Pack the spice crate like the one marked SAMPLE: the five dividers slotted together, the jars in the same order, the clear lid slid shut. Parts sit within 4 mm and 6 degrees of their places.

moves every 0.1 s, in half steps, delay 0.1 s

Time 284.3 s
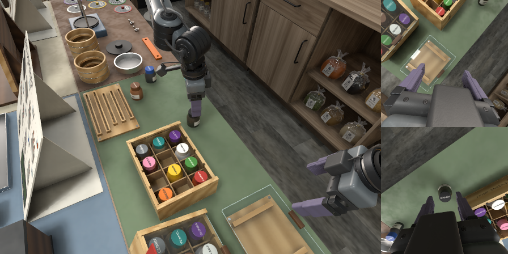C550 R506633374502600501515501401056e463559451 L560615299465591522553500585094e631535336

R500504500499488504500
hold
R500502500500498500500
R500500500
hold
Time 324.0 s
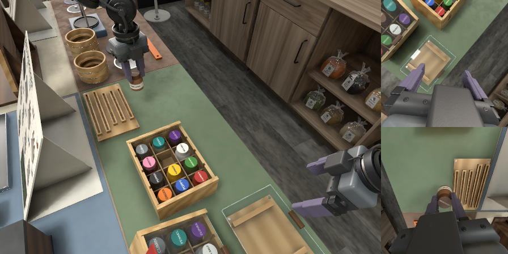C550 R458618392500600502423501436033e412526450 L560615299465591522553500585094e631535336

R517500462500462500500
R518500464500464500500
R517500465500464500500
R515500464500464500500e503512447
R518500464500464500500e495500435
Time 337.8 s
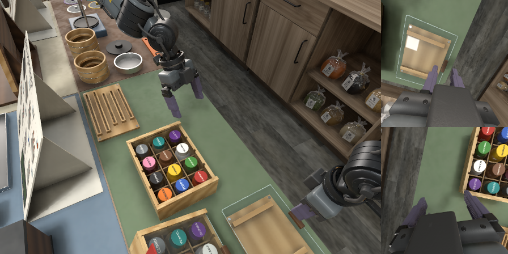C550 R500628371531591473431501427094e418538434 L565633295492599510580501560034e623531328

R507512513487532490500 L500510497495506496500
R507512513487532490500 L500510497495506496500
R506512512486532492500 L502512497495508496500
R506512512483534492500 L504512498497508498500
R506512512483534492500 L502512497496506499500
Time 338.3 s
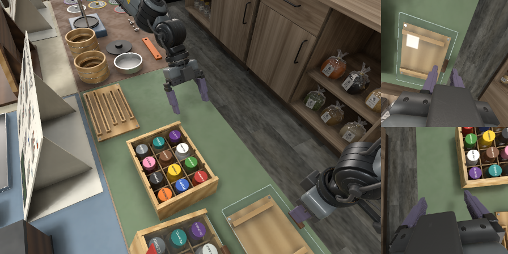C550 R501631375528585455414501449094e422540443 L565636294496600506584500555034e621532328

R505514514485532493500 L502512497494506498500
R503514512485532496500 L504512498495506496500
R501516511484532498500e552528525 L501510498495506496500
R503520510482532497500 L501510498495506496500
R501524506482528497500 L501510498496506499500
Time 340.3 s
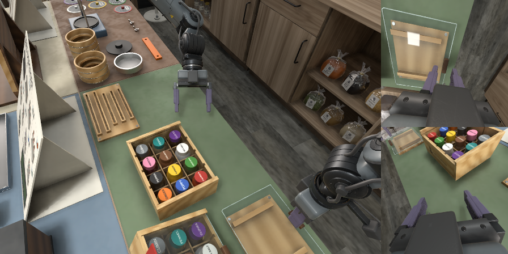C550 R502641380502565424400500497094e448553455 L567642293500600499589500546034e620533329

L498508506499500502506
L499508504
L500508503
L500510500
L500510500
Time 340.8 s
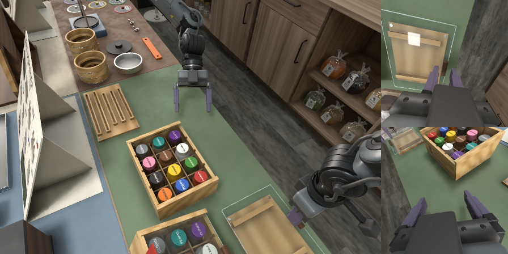C550 R502641380502565424400500497094e448553455 L566644294499600499589501546030e620534330

L500510500
L500510500
L500510500
L501510498
L500510500
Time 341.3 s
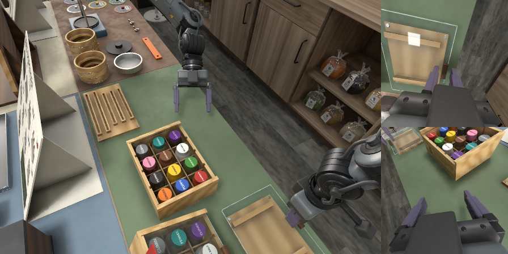C550 R502641380502565424400500497094e448553455 L566647294499600499589501546030e619535330

L499508502
hold
L500504500
L501504498
L500504500
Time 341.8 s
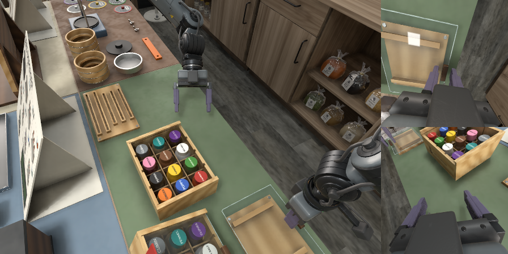C550 R502641380502565424400500497094e448553455 L566649294499600499589501546030e618536330

L500500500
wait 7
L500498500
hold
hold
hold
L498500499500500500494
hold
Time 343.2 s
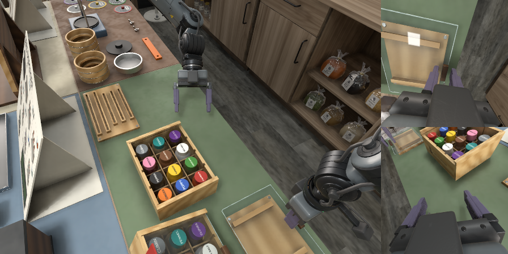C550 R502641380502565424400500497094e448553455 L566648294499600499589501546030e618536330

L500500500
hold
hold
hold
hold
L500500500500500500494
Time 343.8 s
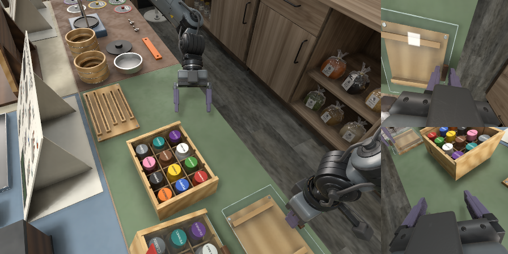C550 R502641380502565424400500497094e448553455 L566648294499600499589501546024e618536330

hold
L500500500500500500494
hold
L500500500500500500496
hold
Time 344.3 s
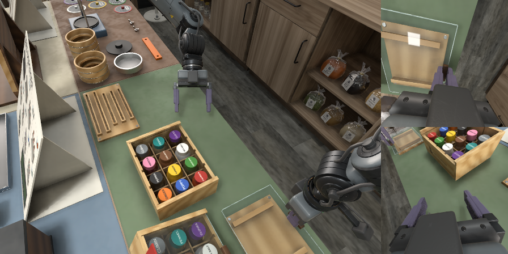C550 R502641380502565424400500497094e448553455 L566648294499600499589501546012e618536330

L500500500500500500496
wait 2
L500498500
L500496500
L501492498
L501490498
L498490499
L498490499
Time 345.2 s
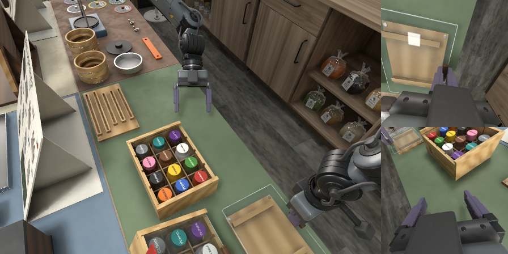C550 R502641380502565424400500497094e448553455 L566647294500600499589501546011e618535330

L498490499
hold
L500496500
L500498500
hold
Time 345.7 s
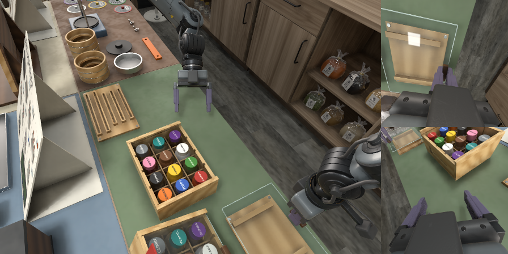C550 R502641380502565424400500497094e448553455 L566645294500600499589501546011e619535330

hold
hold
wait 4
L505496509
L511492519
L515488527
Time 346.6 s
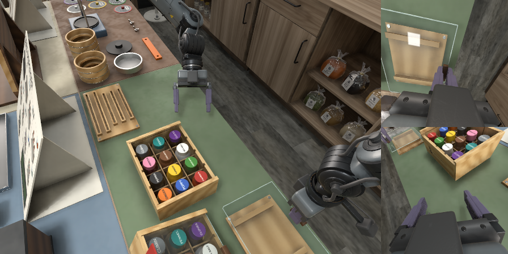C550 R502641380502565424400500497094e448553455 L567644296500600499589501546011e622534331

L514484534
L509484540
L502486547
L489492547
L482494546
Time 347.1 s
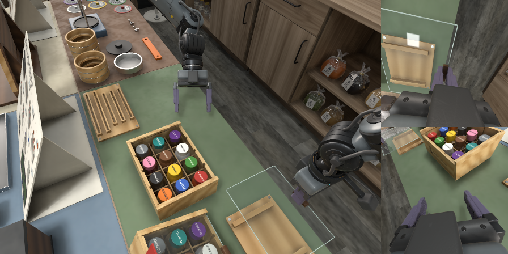C550 R502641380502565424400500497094e448553455 L569641306500600498589501546011e629534334

L476496547
L476496550502498501500
L476496550
L478494548
L476494547
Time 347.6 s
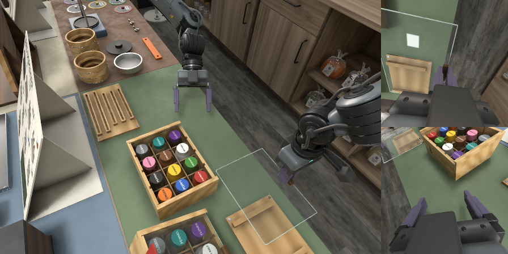C550 R502641380502565424400500497094e448553455 L562640321499600499588501547011e629537337

L474492546
L476492544
L477494543
L477494543500498500500
L476494544
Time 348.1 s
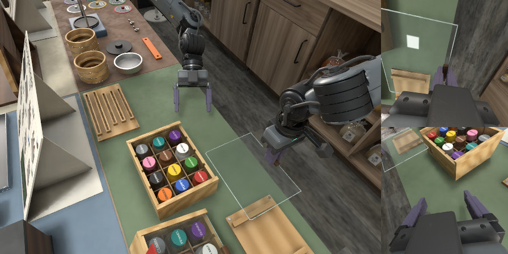C550 R502641380502565424400500497094e448553455 L556638332499600499588501547011e627540339

L477496546
L476496547
L474496546
L474496546499500502500
L473498545
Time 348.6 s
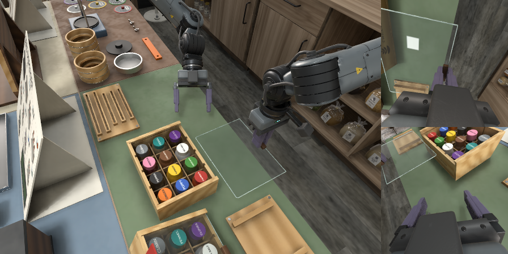C550 R502641380502565424400500497094e448553455 L550637345499600499588501548011e623544342

L473500545
L472498539
L474498533
L483500525
L489500517
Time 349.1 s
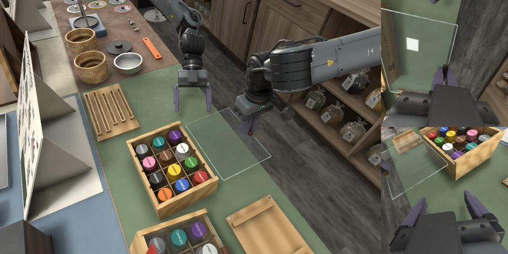C550 R502641380502565424400500497094e448553455 L543637356499600499588502548011e617548346

L494500508
hold
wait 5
L498498499
L497498498
L495498496
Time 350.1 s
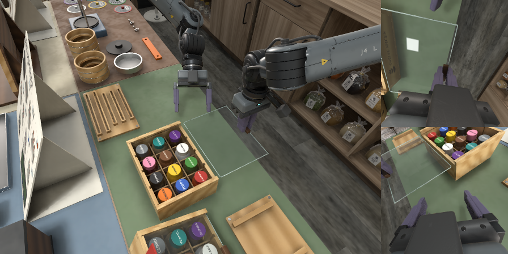C550 R502641380502565424400500497094e448553455 L542637357499600499588502548011e615549347

L491498495
L491498495
L491498495
L492498494
L489498494
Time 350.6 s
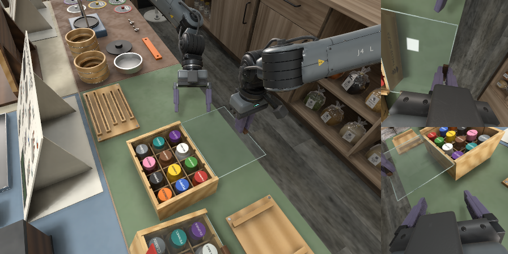C550 R502641380502565424400500497094e448553455 L540637356499600499588502548011e613550346

L489500494
L491500495
L492500497
L492500497
L491500495
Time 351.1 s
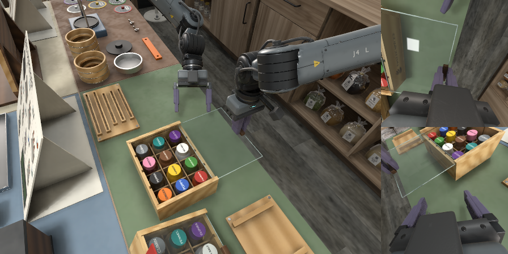C550 R502641380502565424400500497094e448553455 L537637355499600499588502548011e611550346

L489500494
L491500495
L492500497
hold
L498500499
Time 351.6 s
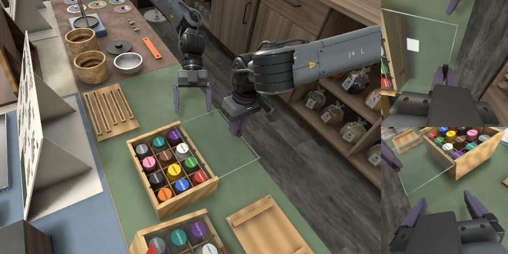C550 R502641380502565424400500497094e448553455 L535637353499600498588502548011e609550346

hold
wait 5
L497500498
L494500495
L491500495
L491498495
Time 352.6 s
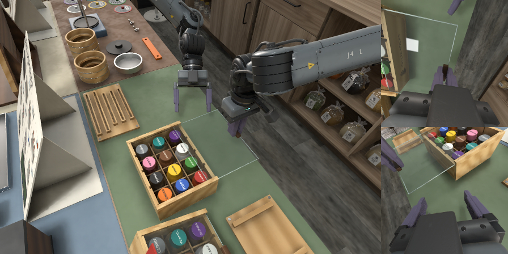C550 R502641380502565424400500497094e448553455 L534637353499600498588502548011e608550345

L491498495
L489498494
L488498496500500500500
L489500494
L489500494
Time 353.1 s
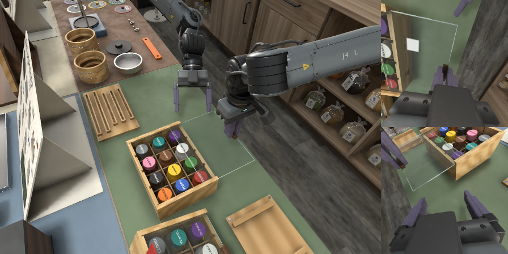C550 R502641380502565424400500497094e448553455 L531637352499600499588501548011e605550345

L491500495
L491500495
L489500494
L489500494
L489500494
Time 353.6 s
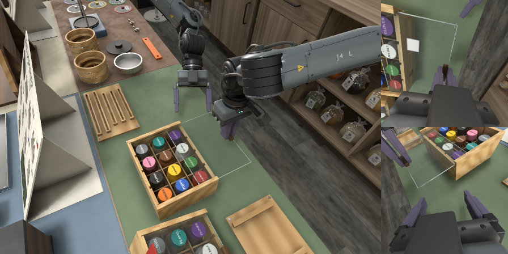C550 R502641380502565424400500497094e448553455 L528637350499600499588501548011e602550344

L491500493
L491498493
L489498494
L489498494500498500500
L489498494
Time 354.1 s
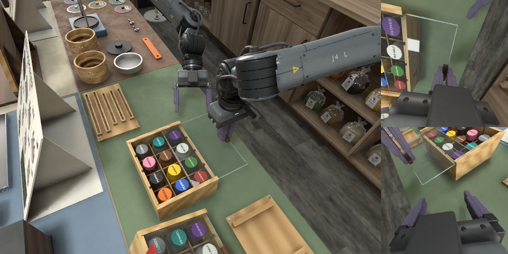C550 R502641380502565424400500497094e448553455 L525637348499600499588501548011e599550344

L491500493
L491500493
L489500494
L489500494
L491500493
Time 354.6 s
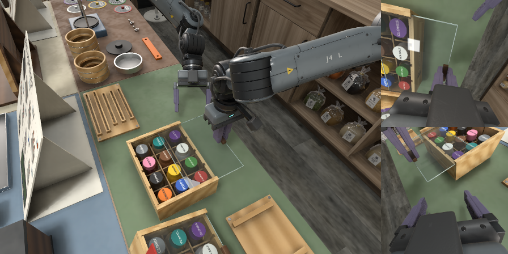C550 R502641380502565424400500497094e448553455 L523637347499600499587501548011e596550343

L491500493
L491500493
L491500493
L491500493
L491500493
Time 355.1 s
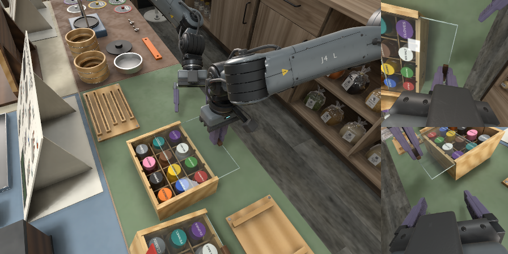C550 R502641380502565424400500497094e448553455 L520637345499600499588501548011e594550343

L489500494
L489500494
L489500494
L491500493
L491500493
